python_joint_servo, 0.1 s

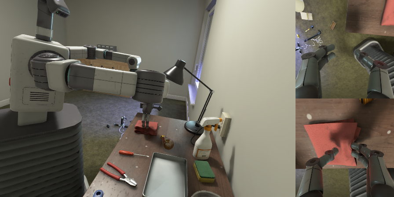R joints 101 46 -107 95 -91 74 2, 543 -194 817, 1 0 -100, -68 -73 0, 31, tips 0 -24 146, 12 24 147, -12 24 147. L joints 102 33 -94 82 -88 83 -84, 608 100 913, 5 -5 -100, -68 -73 1, 49, tips 0 34 145, 12 -32 147, -12 -32 147. Torso joints 204. Camera 49 -885 1297, 54 77 -35, 83 -54 9
right.servo_j([1.768, 0.810, -1.865, 1.658, -1.594, 1.287, 0.032])
right.gripper.move(0.031)
right.move_thumb(0.000, -0.024, 0.146)
right.move_index(0.012, 0.024, 0.147)
right.move_middle(-0.012, 0.024, 0.147)
left.servo_j([1.780, 0.568, -1.647, 1.423, -1.538, 1.443, -1.469])
left.gripper.move(0.049)
left.move_thumb(0.000, 0.034, 0.145)
left.move_index(0.012, -0.032, 0.147)
left.move_middle(-0.012, -0.032, 0.147)
torso.move(0.204)

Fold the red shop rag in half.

right.servo_j([1.763, 0.811, -1.868, 1.660, -1.598, 1.281, 0.034])
right.gripper.move(0.028)
right.move_thumb(0.000, -0.023, 0.146)
right.move_index(0.012, 0.022, 0.147)
right.move_middle(-0.012, 0.022, 0.147)
left.move_thumb(0.000, 0.034, 0.146)
